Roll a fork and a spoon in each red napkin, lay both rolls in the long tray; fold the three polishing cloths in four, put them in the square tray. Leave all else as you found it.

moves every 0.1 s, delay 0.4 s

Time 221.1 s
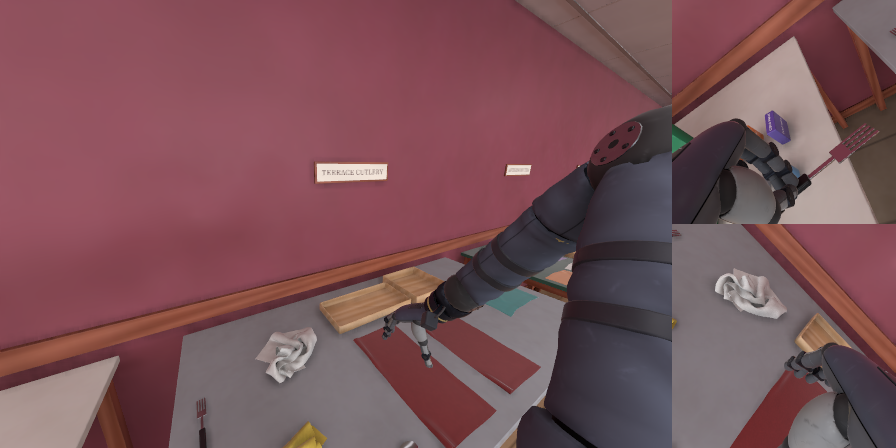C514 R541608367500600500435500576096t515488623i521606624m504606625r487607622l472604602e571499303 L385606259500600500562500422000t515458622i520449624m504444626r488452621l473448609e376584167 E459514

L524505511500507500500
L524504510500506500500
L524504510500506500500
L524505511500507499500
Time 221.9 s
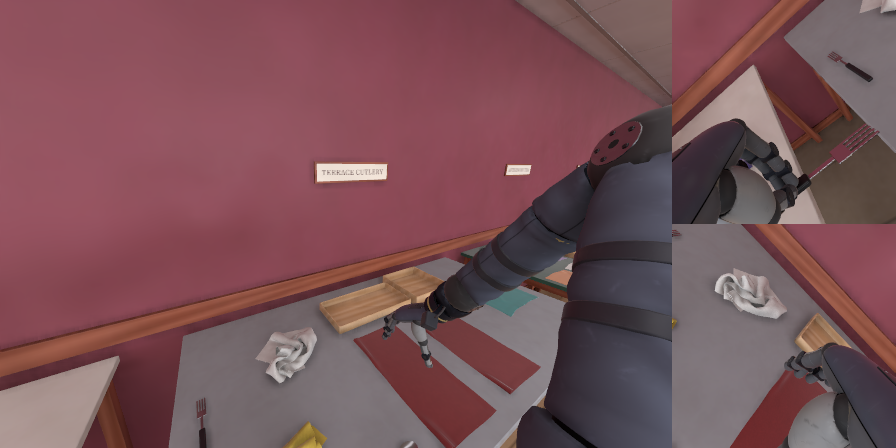C514 R541608367500600500435500576096t515488623i521606624m504606625r487607622l472604602e571499303 L407610268500600500546500411000t515458622i520449624m504444626r488452621l473448609e374594186 E459514

L523509510500506500500
L522512509500506500500
L520514510500506500500
L518515510501505500500
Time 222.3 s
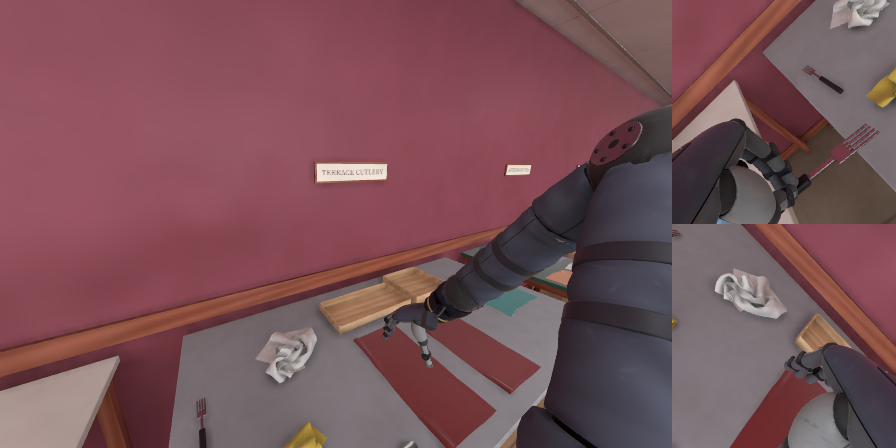C514 R541608367500600500435500576096t515488623i521606624m504606625r487607622l472604602e571499303 L417613274500600500537500407000t515458622i520449624m504444626r488452621l473448609e375599198 E459514

L518516510501505500500
L519516510500505500500
L519515510500505500500
L518516511500506500500
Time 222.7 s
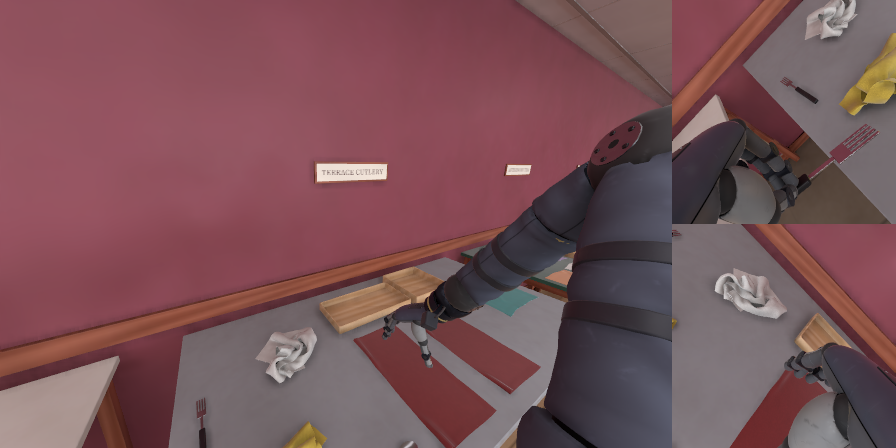C514 R541608367500600500435500576096t515488623i521606624m504606625r487607622l472604602e571499303 L427618278500600500528500404000t515458622i520449624m504444626r488452621l473448609e379604206 E459514

L518516511500506500500e507507510
L518515510501505500500
L519515510501505500500
L518515509500505500500
